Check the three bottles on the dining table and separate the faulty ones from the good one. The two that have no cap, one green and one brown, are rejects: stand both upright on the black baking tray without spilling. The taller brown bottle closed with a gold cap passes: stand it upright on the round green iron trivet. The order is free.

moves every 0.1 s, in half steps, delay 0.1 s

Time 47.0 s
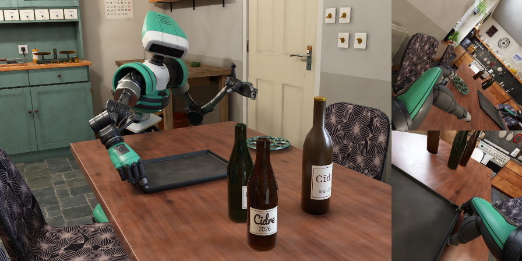C515 R459615546524597510554495416048t510503626i516588628m506545564r490542557l478542552e425582643 L554578740462512408408503538096t515512623i521394624m504394625r487393622l472396602e500626841

R483500530503492499500i499506499m500499503r500500502l500499502
R485500529503492499500t503502501i499500500
R493500521t502506501i500496501m500501499r499501499l500500499
R507498509501502498500t501507501i500493501m500501498r499501498l500501498
R522500499501508498500t501508500i500492501m500500497
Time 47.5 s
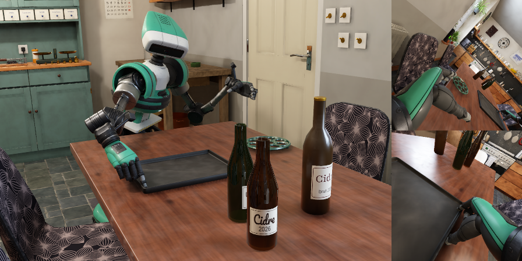C515 R456615553524596512559495419051t513502626i515592627m506544566r490542559l478540553e420589646 L554578740462512408408503538096t515512623i521394624m504394625r487393622l472396602e500626841

R533500490501512498500m500501497r500501498l500501498
R536500487500514500500t503504500i499499500
R535500489500514500500t504499500i499503499
R534500491500514500500t505497500i499505499
R536500492500514500500t505495500i499507499m500499502r500499501l501499501
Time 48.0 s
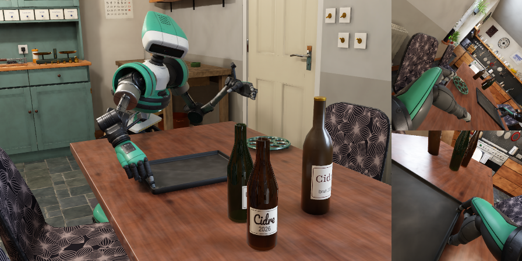C515 R464615551526596510550495414049t510503625i516588628m506545563r490543556l478542551e423590646 L554578740463512408408503538096t515512623i521394624m504394625r487393622l472396602e500626841

R537500494500516500500t505494500i499507499m500499504r500499503l501499503
R538500497500516500500i499505499m500499505r500498504
R538500499500516500500t505497500i499504499m500499504r500499504l500499503
R539500501500516500500t505503501i499498500r500499502
R540500504499516497500t505507502i499495501m500500499r500500499l500500499
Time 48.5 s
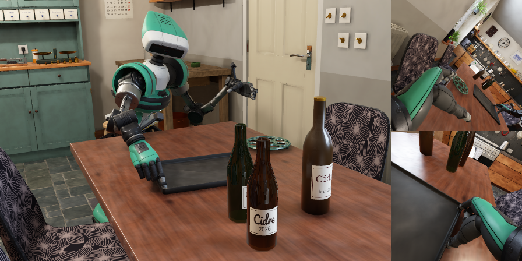C515 R473615550526596507540496408058t509496625i516595627m506544568r490541560l479540554e427592646 L554578740463512408408503538096t515512623i521394624m504394625r487393622l472396602e500626841

R543500507498516499500i499494501m500500497r500501497
R544500510500518500500t505505501i499497500l501501498
R545500513500518500500t505505501m500500497r500501498l500501498
R546500515498518504500t505507501i499497500r500501498
R548500521499518508500t505503501i499499500m500501498
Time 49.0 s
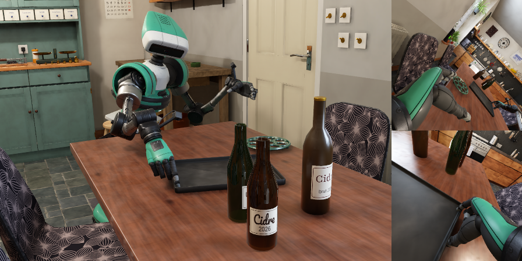C515 R485615553527596502525495403053t510500625i516592627m506544565r490542558l478541552e431596648 L554578740462512408408503538096t515512623i521394624m504394625r487393622l472396602e500626841

R550500521499520513500t505500501i499501500m500501500
R551500524498520514500t505498500i499504499m500500501r500499501l501500501
R551500524498518514500t505497500i499504499m500500503r500499502l501499502
R552500527498518510500t505497499i499504499m500499504r500499503l501499503
R550500526499518506500t504496499i499504499r500499503l500499503
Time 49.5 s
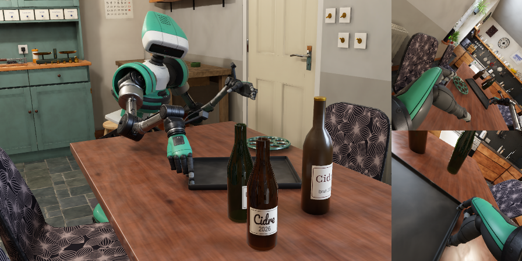C515 R498615559515599497509496400055t511499625i516594627m506544566r490542558l479541553e438597649 L554578740463512408408503538096t515512623i521394624m504394625r487393622l472396602e500626841

R550500526499518502500m500500503r500499503
R550498526500518500500m500500503r500499503l500499502
R550498526499516497500t504498500l501500502
R550498526500516496500i500502500m500500502r500500502
R550498526500516496500m500500502l500500501
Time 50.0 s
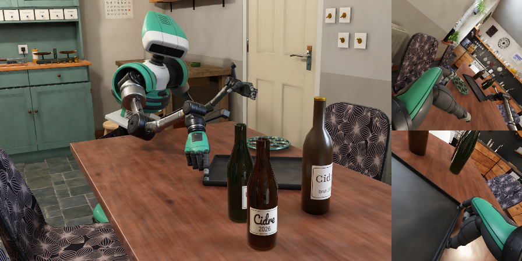C515 R510615565514599494495495400060t511496624i515597626m506544570r490540563l479539556e448597651 L554578740463512408408503538096t515512623i521394624m504394625r487393622l472396602e500626841

R550500526499516493500l500500501
R548500525498516490500r500500501
R545498522498514490500t503501501i499499500
R538500518498510490500i499498500m500500499r500500499
R531500513500510491500t503502501l500500499
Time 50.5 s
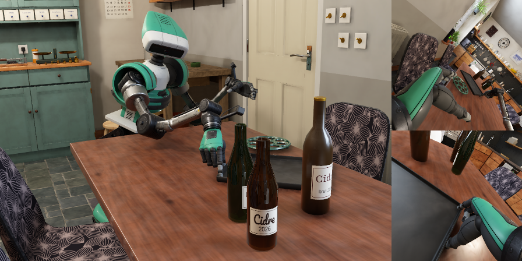C515 R524615573520597491480495402061t512495625i515598626m506544572r490541564l479540558e457598655 L554578740462512408408503538096t515512623i521394624m504394625r487393622l472396602e500626841

R524500510499508493500i500498500m500500498r500500498
R518500508498506495500i500499500
R511500505t503500500i500501500
R506500502499502497500
Rt503499500m500500501r500500501
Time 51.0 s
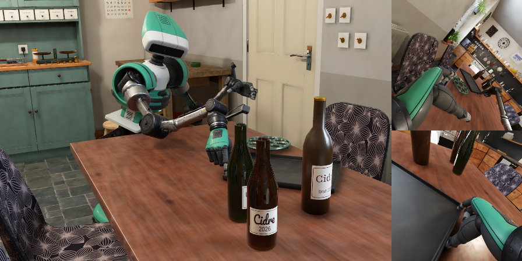C515 R529615575525596489475495403060t512496625i516598626m506544570r490541562l478540557e460598657 L554578740462512408408503538096t515512623i521394624m504394625r487393622l472396602e500626841

hold
Ri499501500m500500502l501500501
R502500501t503499500r500500501
R506500502503502499500
R511500505503504499500t503502501i500497501
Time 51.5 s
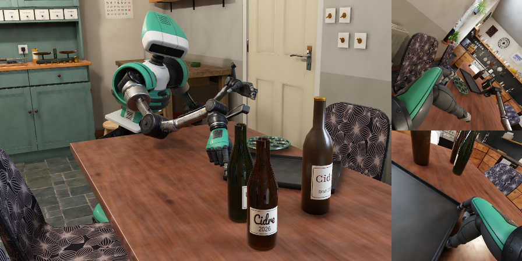C515 R529615575525596488475495403061t512496625i515599626m506544572r490541563l479540558e460598657 L554578740462512408408503538096t515512623i521394624m504394625r487393622l472396602e500626841

R515500505501508498500t503506501i500492501m500500498r500500498l500500498
R520500504499512497500t503508502i500491502m500500497r500500497
R523500503499514497500t504511501i500491501l500500498
R528500506497516497500t504506501i499496501m500500497r500500497l500500498
R533500505497518497500t504502501i499499500m500500497l500501498
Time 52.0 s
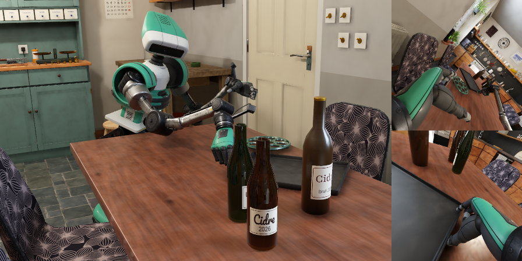C515 R533615576526596487468496405053t511500626i516592627m506544570r490541561l479540556e465596658 L554578740463512408408503538096t515512623i521394624m504394625r487393622l472396602e500626841

R533500505497518497500t504498500i499503499r500500497l500501498
R533500505499516497500t504497500i499503499m500501498r499501499
R529500504499514497500t504503501i499500500r499501499
R525500502499512497500t505506501i500498500m500501498r500501499l500501499
R519500502499510497500t505505501m500500498r500501498l500501498
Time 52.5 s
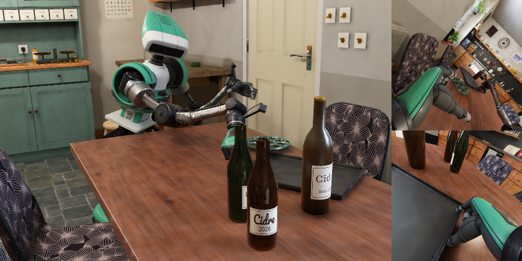C515 R542615578527595482454496411052t510501626i516590628m506545566r490541559l478541553e474589661 L554578740463512408408503538096t515512623i521394624m504394625r487393622l472396602e500626841

R513500501499508497500t505506501i500496500m500500498
R509500500498506499500t505503501i499499500r500501498
Rt505499500i499502499
Rt506497500i499505499r500501500
Rt506495500i499506499m500500502r500500502l501499501
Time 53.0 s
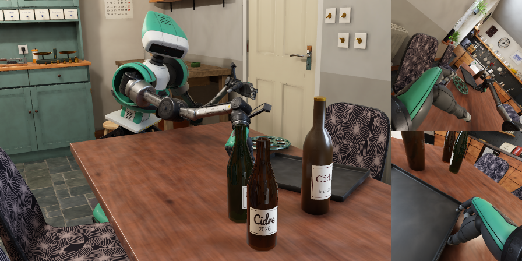C515 R545615578527594481450496413049t510503626i516589628m506545564r490542556l478542551e478584663 L554578740462512408408503538096t515512623i521394624m504394625r487393622l472396602e500626841

Rt505494499i499507499m500499503r500499503l501499503
R500498500i499505499m500499504r500499504l501499503 L500504500
R500496500t504496499m500499504r500499504l500499503e497518492 L502514501e505510509
Ri499502499m500500504l500499503e498536488 L503526499e512520514
Rt504498500i499502499r500499502e501550487 L503534499501500503500e517532512
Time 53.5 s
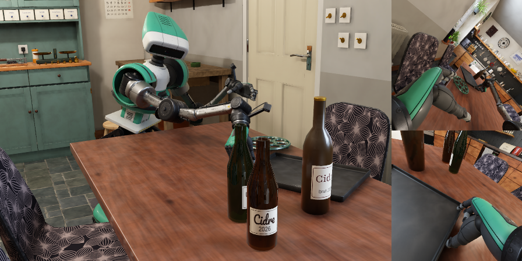C515 R545615578527594480450496413059t512497625i516597626m506543569r490541561l479540555e478585662 L554581740463512408408503538096t515512623i521394624m504394625r487393622l472396602e500626842

Rm500500502r500499502e504550486 L501532498e516536509
Rl500500501e504534491 L498532499e506526511
R500496500i499501500m500500501e507546488 L497524501e519534512
R500506500t503499500m500500501r500500501l500500501e511554485 L499524502500500500500e525542508
R503502499e507530490 L500506500e521522507
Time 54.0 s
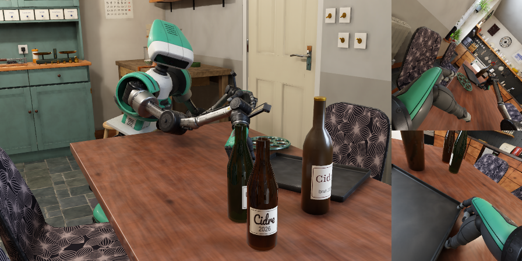C515 R545615578527594480450496413062t513495624i516600626m506544571r490540563l478540557e479596659 L554590740462512408408502538096t515512623i521394624m504394625r487393622l472396602e503634845

Rm500500501 L496494500499500497500e510502507
Rr500500501 Le500494504
Rl501500501
Rm500500501 L502502501
hold
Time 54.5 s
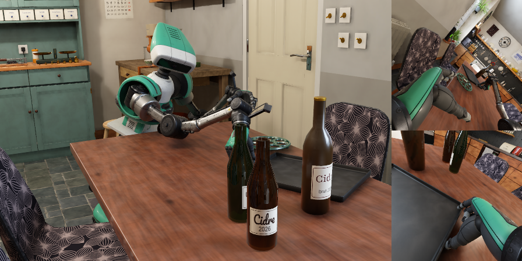C515 R545615578527594480450496413063t512494624i516599626m506544572r490540565l479539558e480600658 L554589740463512408408504538096t515512623i521394624m504394625r487393622l472396602e506637847

R500498500
R506500501497502497500
R515500500496502494500
R522500499494504489500
R528500497491508485500
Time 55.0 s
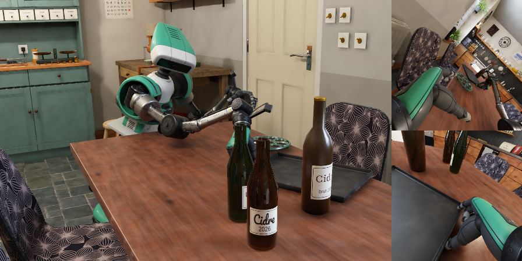C515 R547615578529593479449496414063t511494624i515599626m506543573r490540565l479539559e480600658 L554589740463512408408503538096t515512623i521394624m504394625r487393622l472396602e506637847

R530502496488510482500
R532502492486510481500
R529504489485510480500
R526504485485510480500
R521504483486510481500
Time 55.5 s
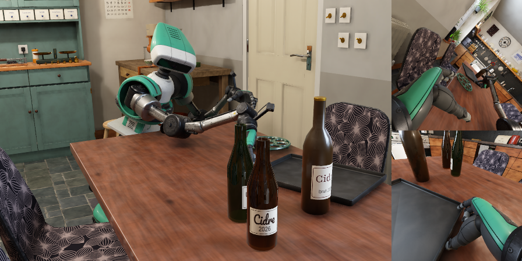C515 R555615576541585467443496418063t511493624i515599626m506543573r490540565l479539559e483600661 L554589740463512408408503538096t515512623i521394624m504394625r487393622l472396602e506637847

R517504481487510484500
R513504484490508487500
R509504489491506490500
R502504494496510494500
R497502501499514497500
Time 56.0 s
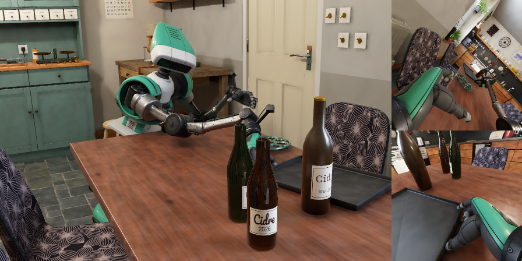C515 R560615572550574456437497423064t510492623i516599626m506543573r490540565l479539559e484600662 L554589740463512408408503538096t515512623i521394624m504394625r487393622l472396602e506637847

R498502506500518500500
R498502510500520500500
R499502513500518500500
R498502514500516500500
R495502515500514500500
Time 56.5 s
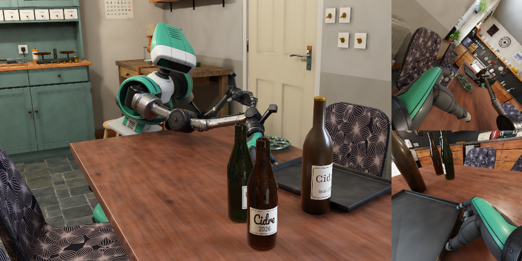C515 R560615573545574450428497431064t509492623i518598626m506543573r490540565l479539559e488596664 L554589740463512408408503538096t515512623i521394624m504394625r487393622l472396602e506637847

R494502515500514500500
R494502515500514500500
R495502517502514501500
R495504517502514501500
R493504517500514500500
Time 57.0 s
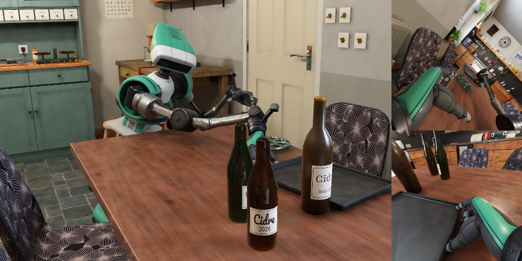C515 R560615577540574447423497437065t508490623i519597627m506543573r490540565l479539559e490595666 L554589740463512408408503538096t515512623i521394624m504394625r487393622l472396602e506637847

R492504514500514500500
R493504512500514500500
hold
hold
hold
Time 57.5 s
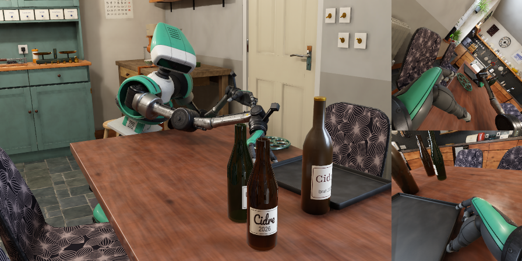C515 R559615580538574445420497440066t507489622i520597627m506543573r490540565l479539559e491595667 L554589740463512408408503538096t515512623i521394624m504394625r487393622l472396602e506637847

R490504502503510497500
R488504502505512493500
R488504502506514492500
R488504503507516490500
R486504503509516489500
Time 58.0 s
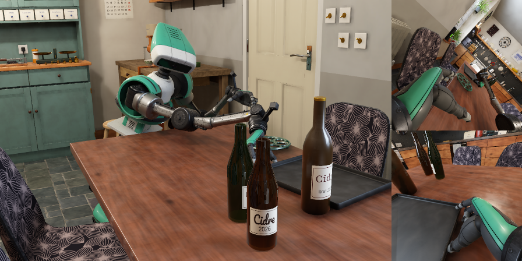C515 R559615580539574445418501443065t504490622i522596627m506543573r490540565l479539559e491595667 L554589740463512408408503538096t515512623i521394624m504394625r487393622l472396602e506637847

R487504501509514489500
R487506501507514490500
R487508501507516490500
hold
hold
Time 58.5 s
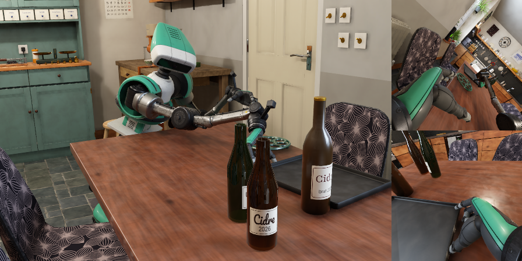C515 R558614580541573446416509447063t500491621i524594627m506543573r490540565l479539559e491594667 L554589740463512408408503538096t515512623i521394624m504394625r487393622l472396602e506637847

hold
R492510503503506497500t514503503i495506498
R494510504500500500500t513501503i494508498r500500501
R499510506499494502500t512498502i494510497m500500501l500500501
R503510508496488505500t511497501i494510497
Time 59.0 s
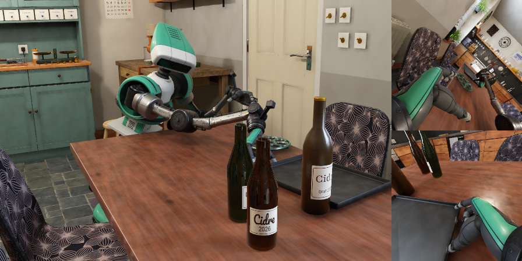C515 R558614581542573446418507444064t504491623i524596627m506543573r490540565l479539559e490597667 L554589740463512408408503538096t515512623i521394624m504394625r487393622l472396602e506637847

R507510509495486507500t512495500i493510497
R508508508493484506500t511496500i493508497
R507506505496486505500t509497499i492506497 L498500499
R505504504497490503500t507498500i493503498
R503504503499500502500i492501499
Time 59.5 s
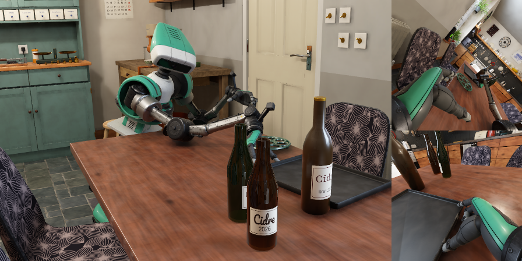C515 R560615582546572448426499432073t516488623i519608623m506543574r490540566l479539560e486605666 L554589740463512408408503538096t515512623i521394624m504394625r487393622l472396602e506637847

R500500500500500500500i492499499
Rt502500500i492499499
Rt502501500
R498504499t502502501i496499500
Rt503502501i497499500
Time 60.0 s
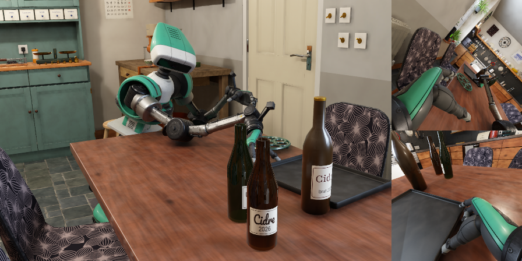C515 R561614583547572449428497431075t517485622i513607623m506543574r490540566l479539560e485606666 L554589740463512408408503538096t515512623i521394624m504394625r487393622l472396602e506637847

Rt504502501i498498500 L501498498
Rt502503501
R498506499504504502500t501503501
R498506499508506506500t501504501i499498500
R498504499512508507500
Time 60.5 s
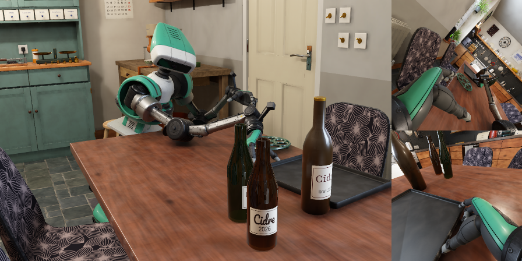C515 R561615582546573449428497431075t516485622i514606623m506543574r490540566l479539560e485605666 L554589740463512408408503538096t515512623i521394624m504394625r487393622l472396602e506637847

R498506499514508508500
R498506499513508510500t503505502i498497501
R498508499513508510500t502505502i497495501
R497508501510508507500t502506502i497493502
Rt503506502i496492502
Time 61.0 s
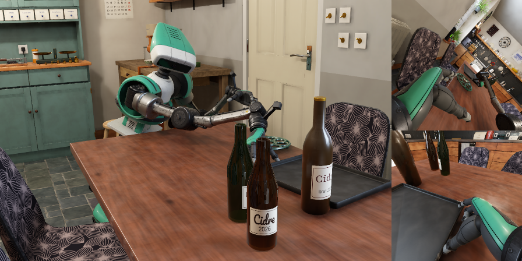C515 R560615583537581455425498434073t514486622i517605624m506543574r490540566l479539560e491594667 L554589740463512408408503538096t515512623i521394624m504394625r487393622l472396602e506637847

Ri496491502
Rt504506502i495490502
Rt505506502i495489502
Ri495489502
Ri495488502
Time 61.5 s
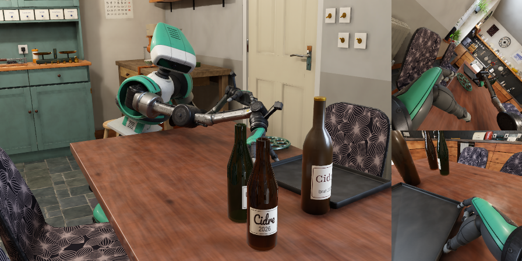C515 R560615582536582455425497434071t513487623i517602625m506543574r490540566l479539560e492592667 L554589740463512408408503538096t515512623i521394624m504394625r487393622l472396602e506637847

Rt506506502
Ri494490502
Ri494491501
hold
Rt507507502
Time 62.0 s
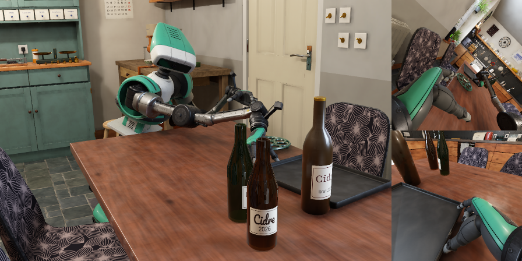C515 R560615583536582455425497434070t513487623i516599626m506543574r490540566l479539560e492592668 L554589740463512408408503538096t515512623i521394624m504394625r487393622l472396602e506637847

hold
Ri494492501
Rt507507502
Rt508508502
Rt508507502
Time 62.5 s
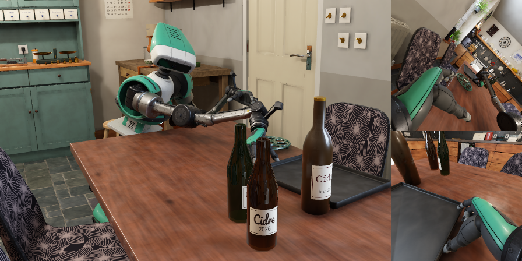C515 R560615583536582455425497434070t514487622i516600625m506543574r490540566l479539560e492592668 L554589740463512408408503538096t515512623i521394624m504394625r487393622l472396602e506637847

Rt508506501
Rt508504501
Rt509504501
R497508501
hold
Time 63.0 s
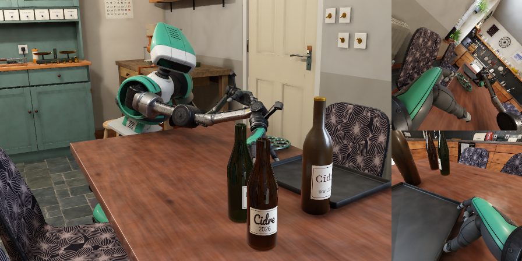C515 R560615583536582455425497434069t514488622i516600625m506543574r490540566l479539560e492592667 L554589740463512408408503538096t515512623i521394624m504394625r487393622l472396602e506637847

hold
Rt508503501
R497508503502508496500
R497508503501510494500t507504501
R495510502499512493500
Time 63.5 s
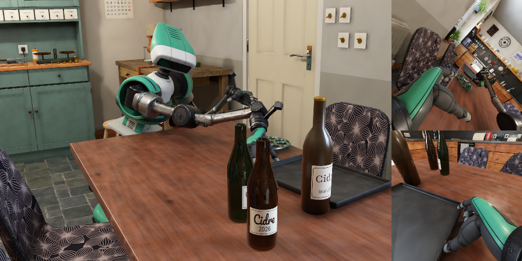C515 R560615583536581454424497435069t513488622i516599626m506543574r490540566l479539560e492592668 L554589740463512408408503538096t515512623i521394624m504394625r487393622l472396602e506637847

R493510501499514493500t507504501
R490512502501516492500
R490512502501516492500
R490512502501518492500t509504501i492493500
R488512502501518492500
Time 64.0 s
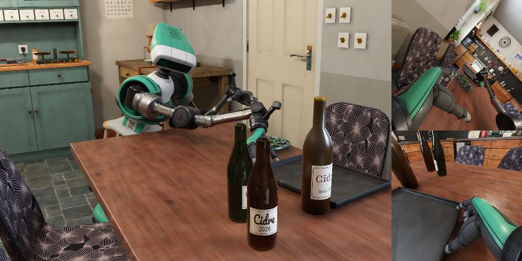C515 R560615583538578450421500439069t509487622i518598626m506543574r490540566l479539560e492593668 L554589740463512408408503538096t515512623i521394624m504394625r487393622l472396602e506637847

R486514503501518494500
R486516503499520493500t510504501
R484516502500522491500
R484516502501522492500t512505502i490497499
R484518502501522492500t513506503i489498499
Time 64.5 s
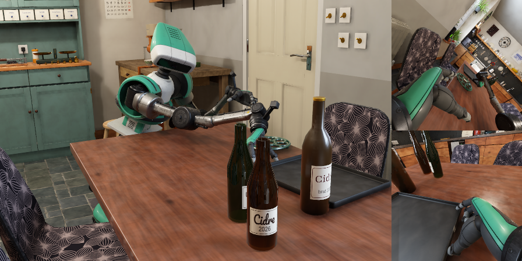C515 R559615583539574446417503445068t503486620i519594627m506543574r490540566l479539560e492594668 L554589741463512408408503538096t515512623i521394624m504394625r487393622l472396602e506637847

R484518502501520492500
R484520502502518494500t516506503i487500498
Rt518505503i487501498
Ri486502498
Ri485502497
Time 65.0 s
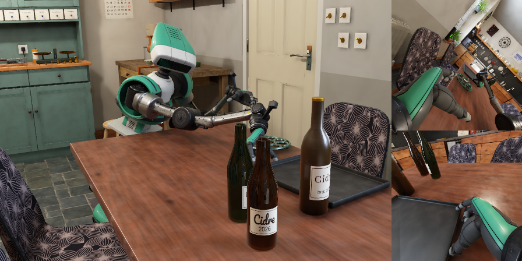C515 R559614583539573443415504447067t500487620i519593627m506543574r490540566l479539560e492595668 L554589741463512408408503538096t515512623i521394624m504394625r487393622l472396602e506637847

Rt519505503
Ri484503496
Rt520505503i483504496
hold
R485520500t521505504i482504496
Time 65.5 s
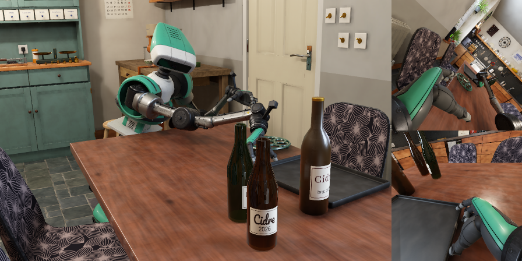C515 R559614583539573443415504447067t500487620i519594627m506543574r490540566l479539560e492595668 L554589741463512408408503538096t515512623i521394624m504394625r487393622l472396602e506637847

Rt522505504
hold
Rt523504503i481505495
Ri481506495
Rt524504503
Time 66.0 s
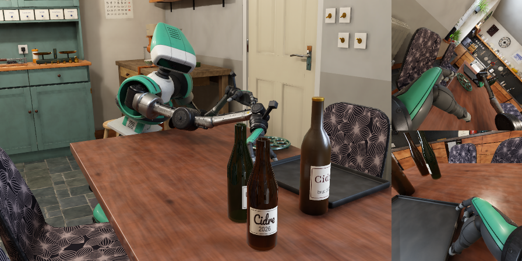C515 R559614583539573443415504447067t500487620i519594627m506543574r490540566l479539560e491595668 L554589741463512408408503538096t515512623i521394624m504394625r487393622l472396602e506637847

Ri481506495
Rt525504503i481506495
hold
Rt526503502i481507494
hold
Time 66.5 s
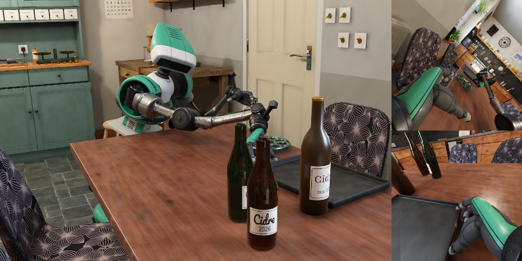C515 R559614583539573444416504446067t501488621i519595627m506543574r490540566l479539560e491595668 L554589741463512408408503538096t515512623i521394624m504394625r487393622l472396602e506637847

Rt530503502
hold
Rt528503502i481506495 L499500497
hold
Ri481505496
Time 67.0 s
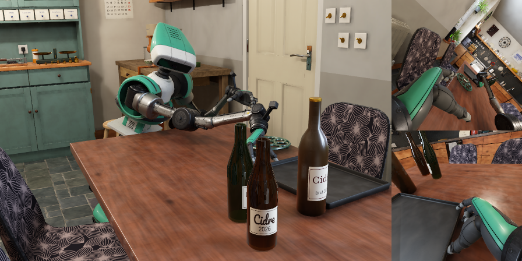C515 R559615583539573443416503446067t504488621i519595626m506543574r490540566l479539560e491595668 L554589741463512408408503538096t515512623i521394624m504394625r487393622l472396602e506637847

R484518502t524503502
R482516505505520493500i481504496
R483518508505520493500t524503501
R484518511505520493500
R484518511505520493500i481504495
